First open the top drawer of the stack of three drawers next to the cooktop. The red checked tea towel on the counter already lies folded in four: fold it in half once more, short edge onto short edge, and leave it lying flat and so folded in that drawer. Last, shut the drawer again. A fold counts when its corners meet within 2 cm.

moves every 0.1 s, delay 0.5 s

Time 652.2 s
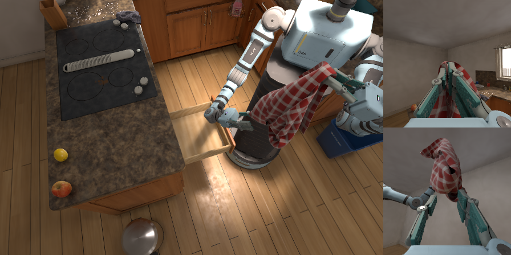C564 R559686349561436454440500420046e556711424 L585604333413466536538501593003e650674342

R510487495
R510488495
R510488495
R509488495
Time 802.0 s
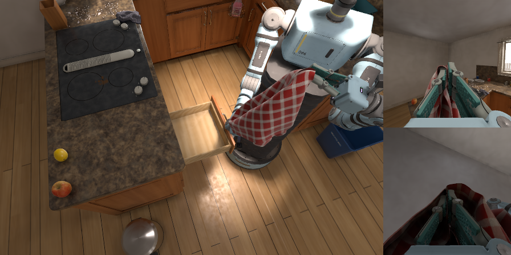C564 R552667323512418443599517497002e571709411 L576605338410474536537500593003e642672345

R493502500504500508500 L511513500499500497500
R491502500505500511500 L511513499499500497500
R490502500506500512500 L511513498498500497500
R489503501506501512500 L510513497
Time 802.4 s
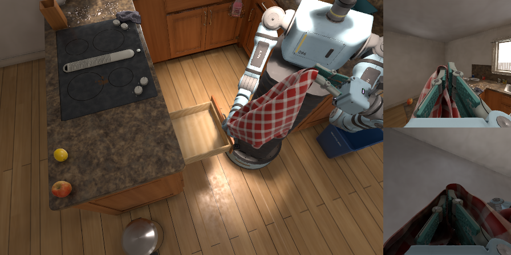C564 R550667321516421441598518502002e568707409 L580608340412475541542501591003e645674345

R489503503505501511500 L509513496499500498500
R490502503505500511500 L509513497499500498500
R490502503505500511500 L509513497499500497500
R490503503504501510500 L510513497499500497500
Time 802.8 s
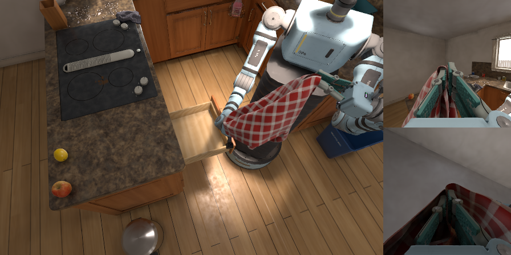C564 R547668321526427437595531504002e563706410 L585614340411479540541500591003e649678344

R491503504504501509500 L510513496499500498500
R492502503504501508500 L509512496499500498500
R495501502502500505500 L505507498499500499500
hold
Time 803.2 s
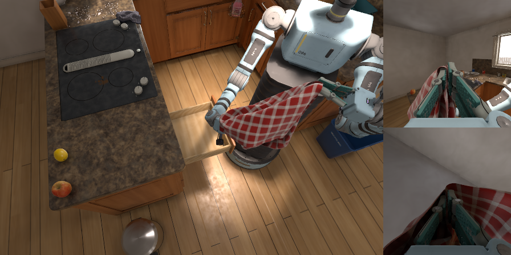C564 R543669322537438431589546506002e555703412 L589620338410482540540501591003e654682343

hold
hold
hold
hold
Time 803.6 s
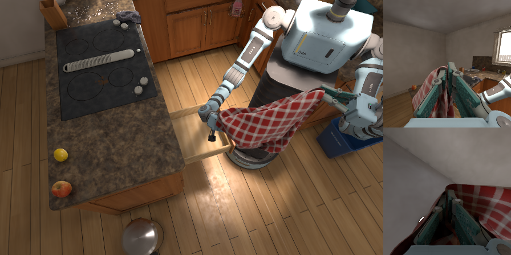C564 R539670323543447427582556508002e549701414 L593625337409486539540501592003e659685343

hold
R501499500
hold
hold
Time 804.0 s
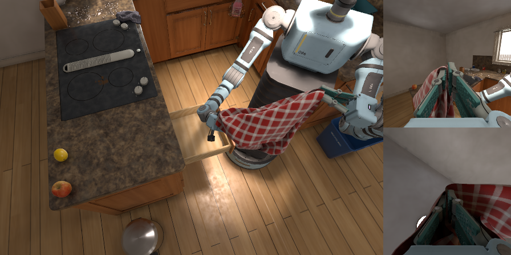C564 R539670323544447428582557508002e549700414 L593625337409486539540501592003e660685343

hold
hold
hold
hold
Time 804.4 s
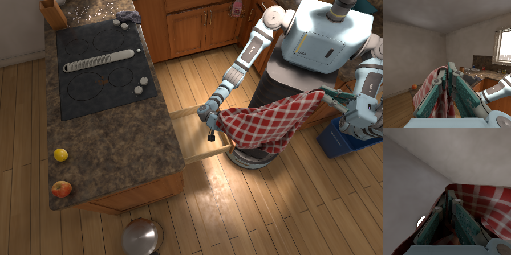C564 R539670323544447428582557508002e549700414 L593625337409486539540501592003e660685343

hold
hold
hold
R498500504501501504500 L502509498500499499500
R495500508501502508500 L503517496499499497500
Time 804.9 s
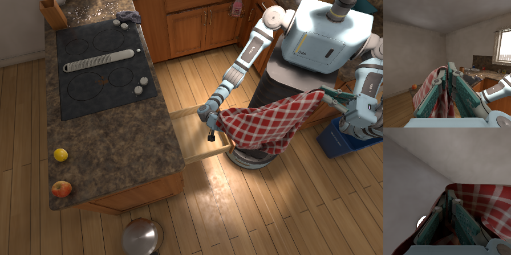C564 R539670323544447428582556508002e549700414 L593625337409486539540501592003e660685343

R492501510501502511500 L503521496499499497500
R491500510501502512500 L503521496499499497500
R491500510501502512500 L503522495499499497500
R492500510501502512500 L503521495498499497500
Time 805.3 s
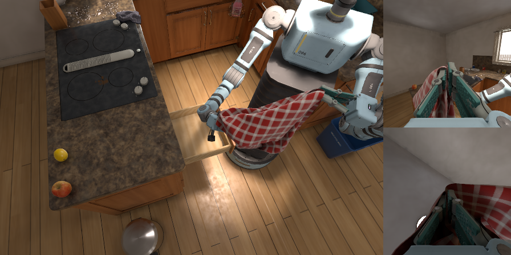C564 R539670323544447428582556508002e549700414 L593625337409486539540501592003e660685343

R493500511501502512500 L502520495498498497500
R493500511501502512500 L502520494499498496500
R492500511501502512500 L502521495499499496500
R491500511501502512500 L502521496499499497500
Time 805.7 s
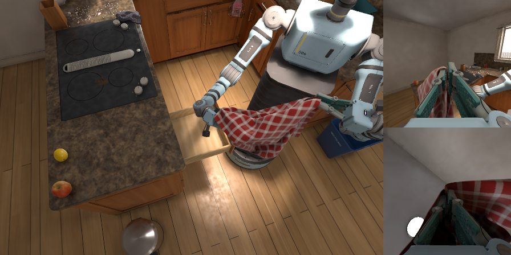C564 R536670327549455425573568507002e545700418 L594633335408490538538500593003e663689344

R492500511501502513500 L502521496499498497500
R493500511502502514500 L502521495499498497500
R493500511502502514500 L501521496499499497500
R494500512503501514500 L501521496499499498500
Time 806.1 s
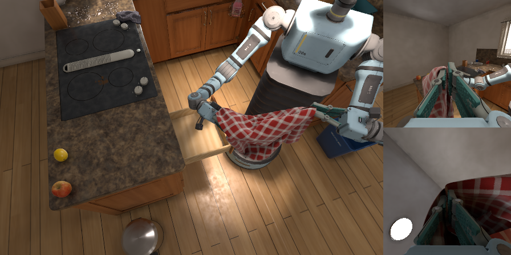C564 R532671331553466423560579506002e540698422 L595642332407494536536500593003e666693346

R495500512503501514500 L501522496
R495500512504501514500 L501522496500499498500
R495501511505500513500 L500521496
R496500511505500513500 L500521496499499498500
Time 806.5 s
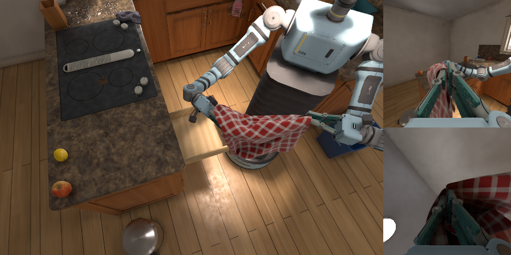C564 R529671336556478420544589507002e535696426 L596652330406499534534500594003e669697348

R498500511505500514500 L500521495
R498500512505500514500 L500520495499499498500
R497500511505500513500 L500521496
R497500510505500513500 L500521497
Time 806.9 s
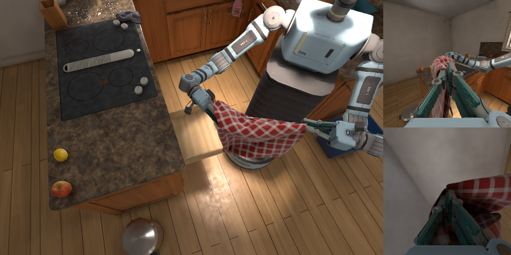C564 R526671340557494418526596510002e531693431 L596661329405501533533500595003e671700351

R498500509504500511500 L500521496500499499500
R499500507503500509500 L499519496500499498500
L500511498
L500504500
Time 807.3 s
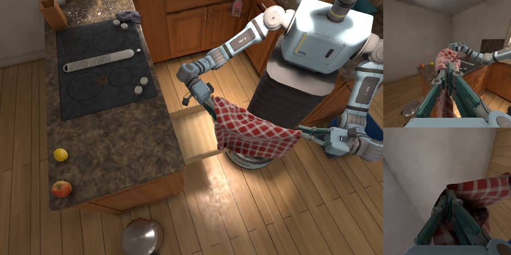C564 R525671345556511418506598518002e527690435 L596670326405503532532501595003e672703353

R500500500
hold
hold
hold
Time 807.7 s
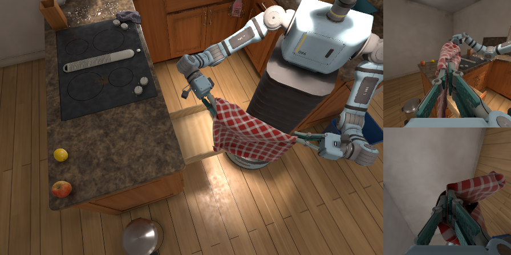C564 R524671349553525419490597524002e525687437 L595678325405504531531500595003e673705356

hold
hold
hold
hold
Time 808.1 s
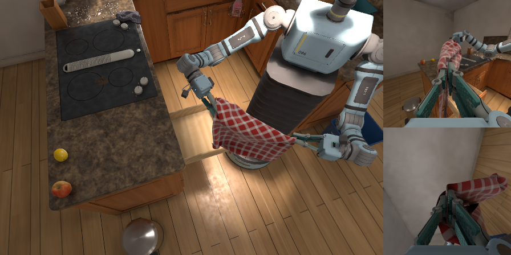C564 R524671349553526419489597524002e525687437 L595680325405505531531500595003e673705356

hold
hold
hold
hold
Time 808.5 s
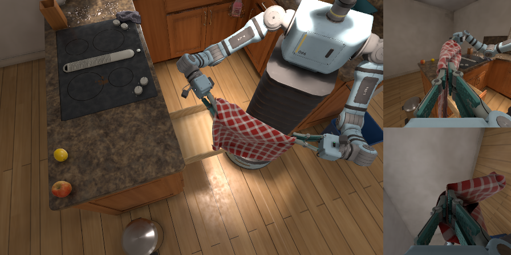C564 R524671349553526419489597524002e525687437 L595679325405505531531500595003e673705356

hold
hold
hold
hold
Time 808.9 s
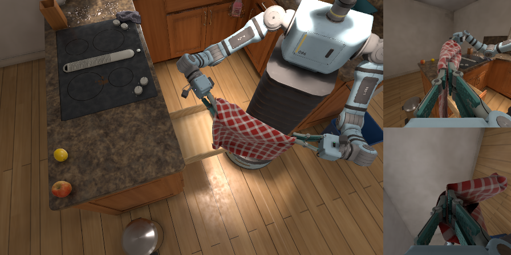C564 R524671349553526419489597524002e525687437 L595679325405505531531500595003e673705356

hold
hold
hold
hold
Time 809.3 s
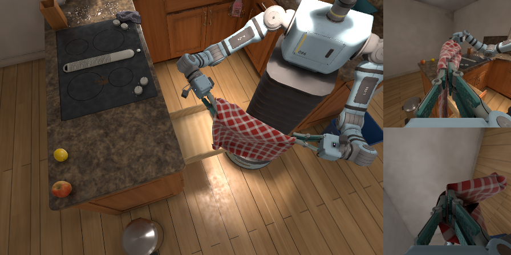C564 R524671349553526419489597524002e525687437 L595680325405505531531500595003e673705356

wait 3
R500442500 L501441501
R499403496 L500402499
R489474478 L491475483499499500500
R482559464 L484560470
R492522488 L492519490501499502500
R506444521 L504439517
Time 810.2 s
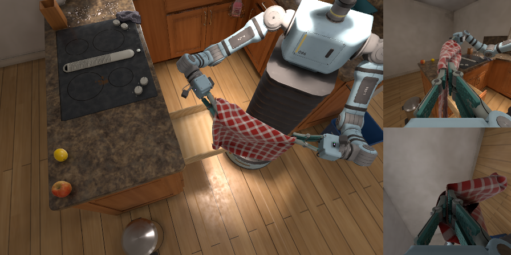C564 R524671349553526419489597524002e525687437 L595679325405505531531500595003e673705356

R503479513 L501477508
R492559486 L490561483
R497532492 L496536489
R510448519 L511452514
